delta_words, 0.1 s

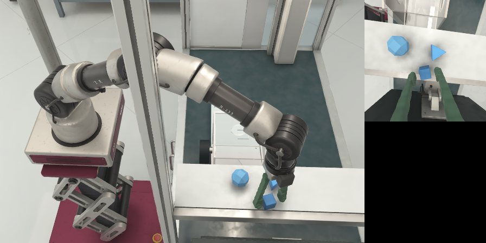R 201 875 407, 2 100 -7, 96 0 27, 52. Camera 1232, -3 79 61, 100 3 0

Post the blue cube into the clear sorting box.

R right 0 tipaway 0 close 37
